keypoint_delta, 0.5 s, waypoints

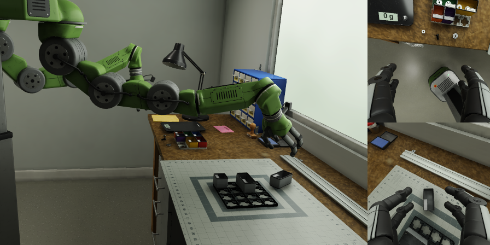R 368 373 1125, 45 79 41, 67 1 -75, 66, tips 19 -41 146, 18 41 146, -18 42 147, -18 -41 147. L -190 372 1605, 16 98 -9, 25 -13 -96, 126, tips 18 74 147, 18 -74 147, -18 -74 147, -18 74 147. Camera 528, 1 26 96, 100 -5 0

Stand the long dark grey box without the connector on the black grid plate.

R500548500498500504504501498t500500500i500500500m500500500r500500500 L500548500501500500501500500
